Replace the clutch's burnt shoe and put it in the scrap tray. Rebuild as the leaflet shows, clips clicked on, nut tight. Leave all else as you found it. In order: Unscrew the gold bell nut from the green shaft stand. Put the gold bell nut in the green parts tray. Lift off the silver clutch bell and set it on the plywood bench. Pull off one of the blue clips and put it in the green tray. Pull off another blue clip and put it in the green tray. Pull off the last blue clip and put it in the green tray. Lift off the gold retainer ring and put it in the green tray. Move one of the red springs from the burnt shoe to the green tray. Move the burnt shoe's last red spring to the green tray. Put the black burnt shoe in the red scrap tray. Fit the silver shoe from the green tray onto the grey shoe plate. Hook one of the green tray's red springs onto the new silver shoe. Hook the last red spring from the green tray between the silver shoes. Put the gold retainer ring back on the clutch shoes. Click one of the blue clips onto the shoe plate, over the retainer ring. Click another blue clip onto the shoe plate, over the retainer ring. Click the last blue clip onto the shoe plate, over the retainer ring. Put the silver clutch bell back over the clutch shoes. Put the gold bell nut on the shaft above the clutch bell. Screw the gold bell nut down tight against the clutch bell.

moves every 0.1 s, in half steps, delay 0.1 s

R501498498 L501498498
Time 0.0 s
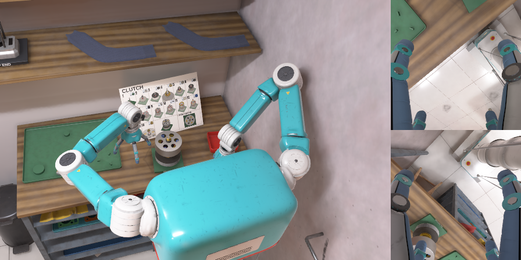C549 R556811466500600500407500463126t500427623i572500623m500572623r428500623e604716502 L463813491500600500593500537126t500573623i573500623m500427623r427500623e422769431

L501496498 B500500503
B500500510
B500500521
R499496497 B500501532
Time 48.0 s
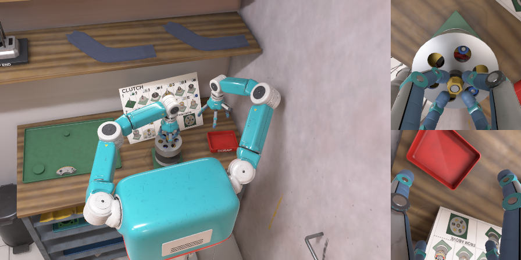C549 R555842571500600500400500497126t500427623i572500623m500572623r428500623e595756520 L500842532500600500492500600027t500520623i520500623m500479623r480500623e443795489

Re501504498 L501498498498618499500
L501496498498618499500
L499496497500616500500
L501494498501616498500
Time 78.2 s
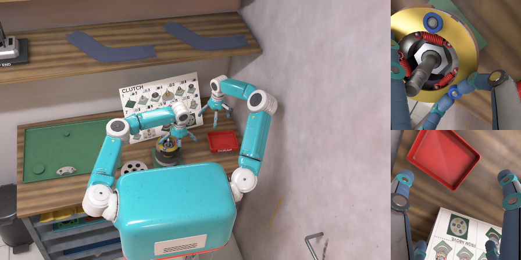C549 R556842571500600500400500498126t500427623i572500623m500572623r428500623e592761514 L511853534499600500482500598011t500512611i590500614m500488611r412500615e449800498

L501488498t500482483r506500504
L501484498r506500503
L499488497i495500503r506500503
L498486499i495500503r505500503
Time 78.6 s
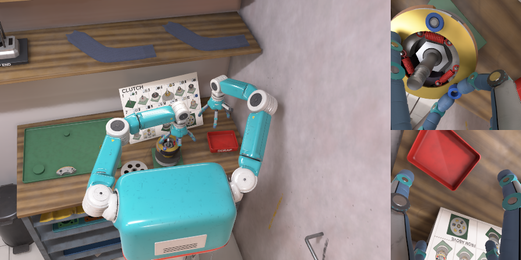C549 R556842571500600500400500498126t500427623i572500623m500572623r428500623e592761514 L511851534500600500482500598011t500512611i585500617m500488611r419500619e448799498

L500482500r505500502
L501478498
L501476498i497500501
L499482497
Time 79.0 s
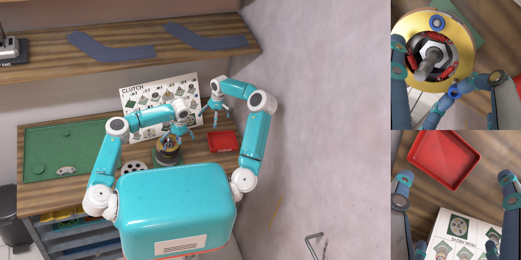C549 R556842571500600500400500498126t500427623i572500623m500572623r428500623e592761514 L511848534500600500482500598011t500512611i581500620m500488611r425500622e448797498

L499490497
Li497500501
hold
L501498498
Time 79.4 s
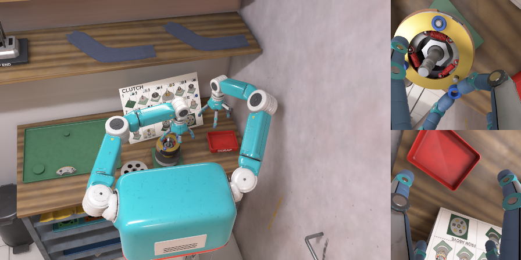C549 R556842571500600500400500498126t500427623i572500623m500572623r428500623e592761514 L511846534500600500482500598011t500512611i577500621m500488611r425500622e448796498

L497486498t500485487i497500501m500523478r500500501
L489464498t500489490m500519484r501500501
L468452498498498499500t500492494i497500501m500514490r502500501
L435456498498492499500t500495496i499500501m500510493r501500500
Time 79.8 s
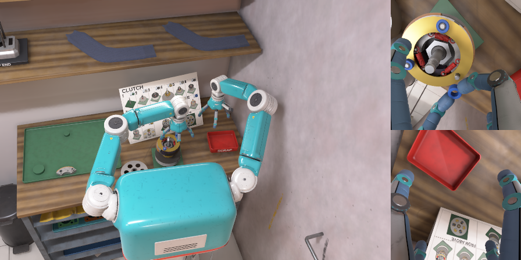C549 R556842571500600500400500498126t500427623i572500623m500572623r428500623e592761514 L509842534500600500482500598011t500512611i575500622m500488611r425500622e447794498

L406470499500488500500t500496497m500508494
L392486497500484500500t500497498i501500500m500506496
L391496496500482500500t500498498i502500499m500505496r498500499
L388498497500482500500t500499499i504500498m500503498r496500498
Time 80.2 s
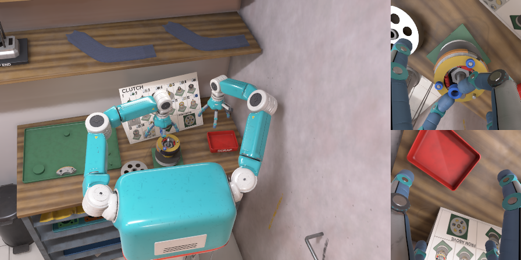C549 R556842571500600500400500498126t500427623i572500623m500572623r428500623e592761514 L489837534501600500472500596011t500513611i574500622m500488611r426500622e430791497

L388502497499482502500i507500497m500502498r493500497
L390508498499482502500i508500496r492500496
L390518498499482502500i507500496m500502499r492500496
L392528497500482500500i505500497r494500497
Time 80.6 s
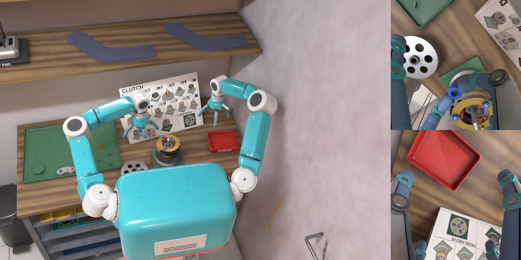C549 R556842571500600500400500498126t500427623i572500623m500572623r428500623e592761514 L464839534500600500459500591012t500513611i581500619m500488610r419500619e409793491

L395534497500482500500i504500497m500502499r495500497
L395534497500482500500i504500498r497500498
L395534497499482502500i503500498r498500498
L395534497500484500500i503500498r498500498
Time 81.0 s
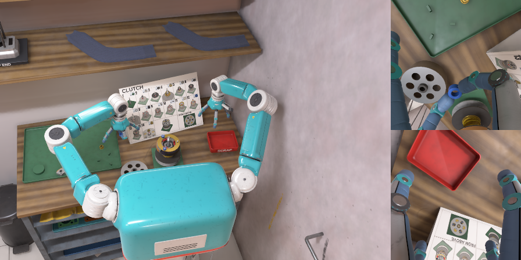C549 R556842571500600500400500498126t500427623i572500623m500572623r428500623e592761514 L441846533500600500447500585012t500513611i587500616m500488611r413500616e393797482

L395534497500484500500
L394534498500482500500r498500499
L394534498500482500500
L394534498500482500500t500499499
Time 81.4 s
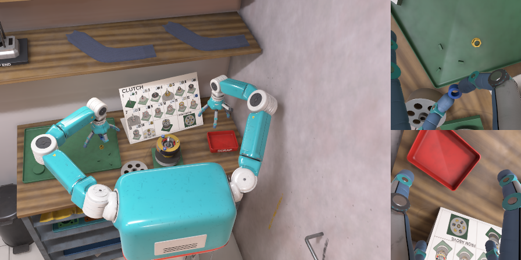C549 R556842571500600500400500498126t500427623i572500623m500572623r428500623e592761514 L418855533501600500436501577012t500513611i589500614m500488611r411500614e382800472

L395534497502482501500
L395536497501482503500
L395536497499482502500
L395538497500482500500
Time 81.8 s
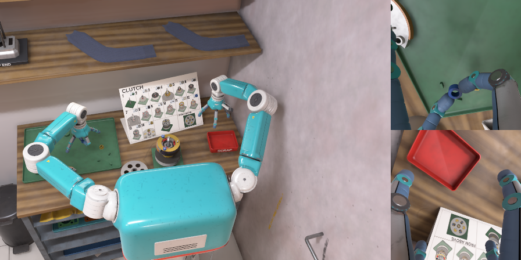C549 R556842571500600500400500498126t500427623i572500623m500572623r428500623e592761514 L395863533500600500427500568013t500514611i589500614m500488611r411500614e376803464

L407548497502484501500
L426566497502488501500
L451574499500492500500
L477570499
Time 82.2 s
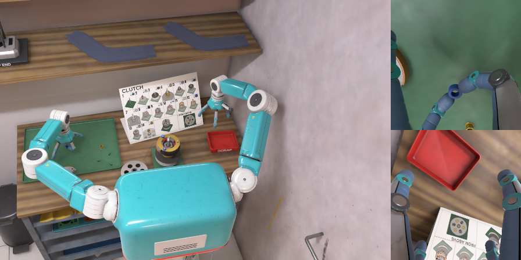C549 R556842571500600500400500498126t500427623i572500623m500572623r428500623e592761514 L376876532501600500420501560013t500514611i589500614m500488611r411500614e374809461

L491556499
L499536497
L501520498
L501512498
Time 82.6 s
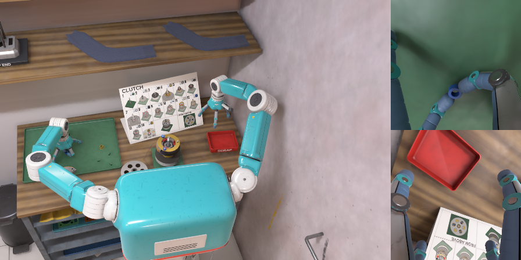C549 R556842571500600500400500498126t500427623i572500623m500572623r428500623e592761514 L374887533501600500419501559013t500514611i589500614m500488611r411500614e376815463

L501508498
hold
hold
Lt500499500i500500501m500501500
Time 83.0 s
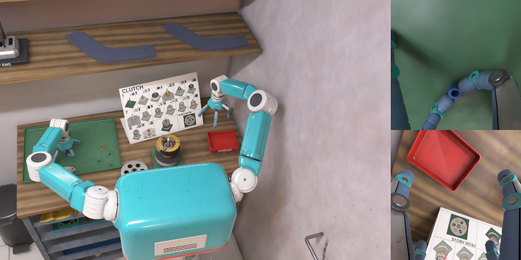C549 R556842570500600500400500498126t500427623i572500623m500572623r428500623e592761514 L374888533500600500419500559013t500514611i590500613m500488611r410500614e376816463

L501500498r501500500
Lt500501500m500499500r500500501
L499500497t500502500i499500500m500498500
L499492497t500504499i498500501m500496499
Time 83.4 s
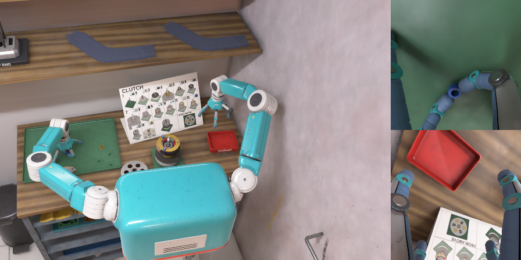C549 R556843571500600500400500498126t500427623i572500623m500572623r428500623e592761514 L374888533501600500419500559014t500514611i591500613m500487611r410500614e376816463

L499482497t500505500i499500500m500495500
L501468498i504500497m500494500r498500498
L503454499500502500500i506500496r495500496
L510438499500510500500
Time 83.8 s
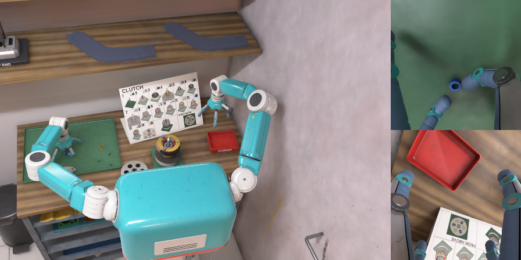C549 R556842571500600500400500498126t500427623i572500623m500572623r428500623e592761514 L374884533500600500419500559024t500519611i591500613m500482611r410500613e375814462

L523424501500520500500t500501500i503500497r496500496
L551422502500532500500i502500498r498500498
L576430504500540500500
L592446505500544500500
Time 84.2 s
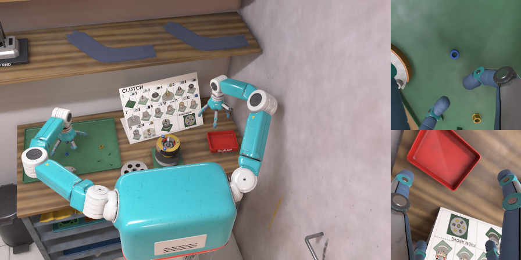C549 R556842571500600500400500498126t500427623i572500623m500572623r428500623e592761514 L382869533500600500431500573027t500520611i595500609m500480611r405500609e374807461

L604456505500544500500
L605460506500544500500
L605460506501546498500
L605460506499546497500
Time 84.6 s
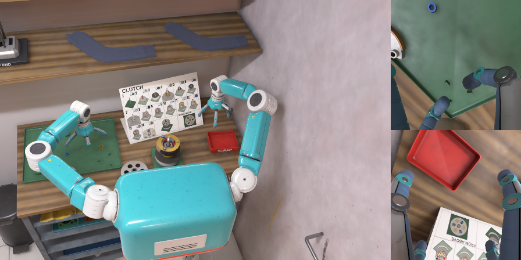C549 R556842571500600500400500498126t500427623i572500623m500572623r428500623e592761514 L404860535500600500459500591027t500520611i596500608m500480611r404500609e377804466

L605460506498544499500
L605460506500544500500
L605462503500544500500
L605460503500546500500
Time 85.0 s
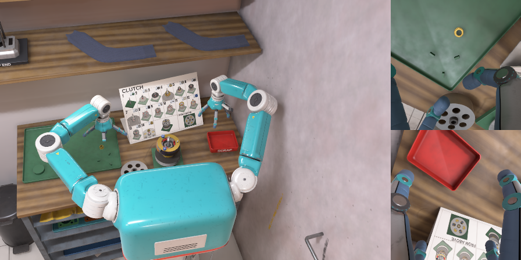C549 R556842571500600500400500498126t500427623i572500623m500572623r428500623e592761514 L427852536500600500492500600027t500520611i596500608m500480611r404500609e385801475

L604460505500546500500
L605460506501544498500
L605462506501544498500
L605462506500544500500
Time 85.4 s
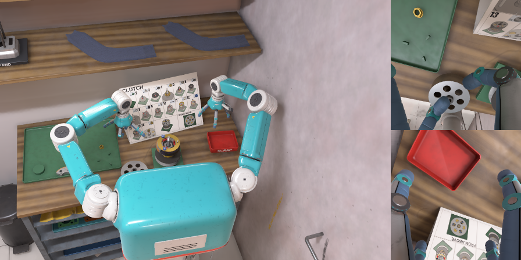C549 R556842571500600500400500498126t500427623i572500623m500572623r428500623e592761514 L450844538500600500526500597027t500520611i596500608m500480611r404500609e397798485

L607464505500544500500
L608472506500544500500
L608484506500544500500
L602492504501542498500
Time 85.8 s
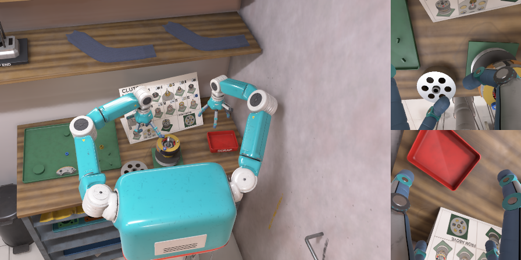C549 R556842571500600500400500498126t500427623i572500623m500572623r428500623e592761514 L473837539500600499557501582027t500520611i596500608m500480611r404500609e415794494

L592498505501538498500
L570506502501526498500
L549510501502516501500
L523506501
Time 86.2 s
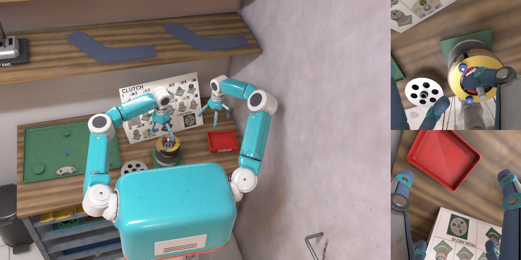C549 R556842571500600500400500498126t500427623i572500623m500572623r428500623e592761514 L491838540500600499575500566027t500520611i596500608m500480611r404500609e432794498

L507500500
hold
hold
L500516496
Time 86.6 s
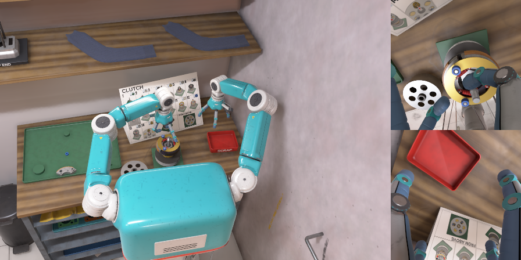C549 R556842571500600500400500498126t500427623i572500623m500572623r428500623e592761514 L493839541500600500576500565027t500520611i596500608m500480611r404500609e435794498

L500536496501502498500
L500546496
L501544498500502500500
L502536497
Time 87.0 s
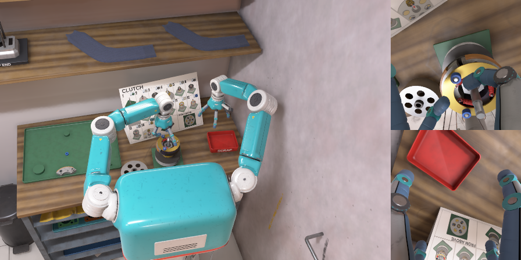C549 R556842571500600500400500498126t500427623i572500623m500572623r428500623e592761514 L493847541500600500577500564027t500520611i596500608m500480611r404500609e434798498

L501526498
L499518497
L499512497
hold
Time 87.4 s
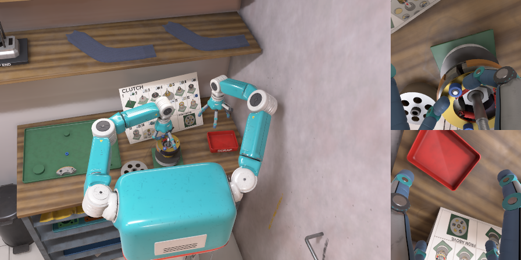C549 R556842571500600500400500498126t500427623i572500623m500572623r428500623e592761514 L493853540500600500577500564027t500520611i596500608m500480611r404500609e434801498

hold
L501498498
hold
Lt500496500m500504500
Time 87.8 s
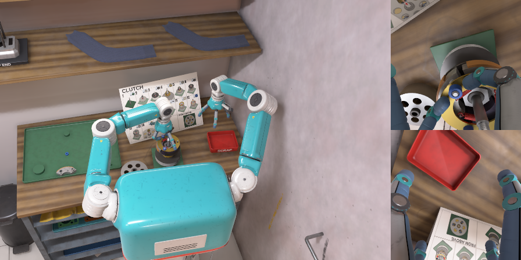C549 R556842571500600500400500498126t500427623i572500623m500572623r428500623e592761514 L493854540500600500577500564027t500520611i596500608m500480611r404500609e434802498

hold
Lt500496500m500504500
Lt500496500m500504500
Lm500504501
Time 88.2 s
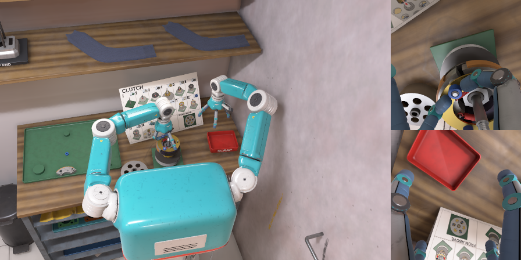C549 R556842571500600500400500498126t500427623i572500623m500572623r428500623e592761514 L493854540500600500577500564019t500516611i596500608m500484611r404500609e434802498

Lt500497501m500504501
Lt500496500m500505500
Lt500501500m500505500
Lt500494495i498500502m500511492r502500501
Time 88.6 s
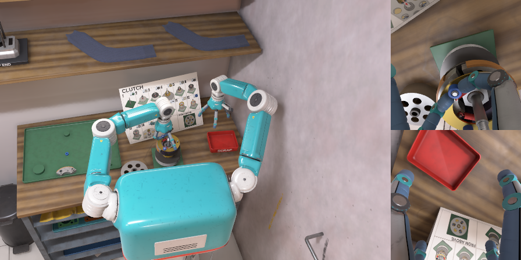C549 R556842571500600500400500498126t500427623i572500623m500572623r428500623e592761514 L493853540500600500577500564012t500513611i596500608m500487612r404500609e434802498

Lt500486488i495500504m500520481r505500504
Lt500480482m500525472r505500504
L500496500i495500504m500525474r505500504
L500494500i495500504m500526473r505500504
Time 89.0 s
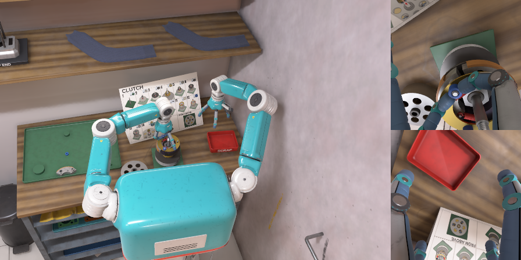C549 R556842571500600500400500498126t500427623i572500623m500572623r428500623e592761514 L493854540500600500577500564011t500513611i592500612m500488611r408500611e434802498

L500492500i495500504r505500504
L498490499i494500504m500527472r505500504
L498488499i494500504r506500504
L498484499t500481482i494500504
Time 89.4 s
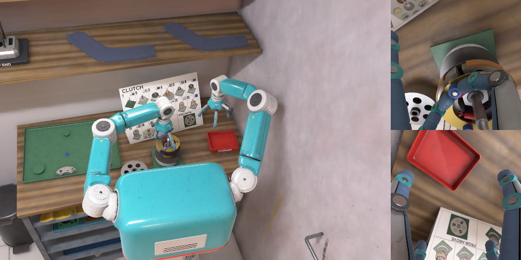C549 R556842571500600500400500498126t500427623i572500623m500572623r428500623e592761514 L493853541500600500577500564011t500512611i586500616m500488611r411500614e434802498

L499486497i494500503r506500504
L501486498i495500503r506500503
L501484498m500527471r506500503
L502480497i496500502r506500503
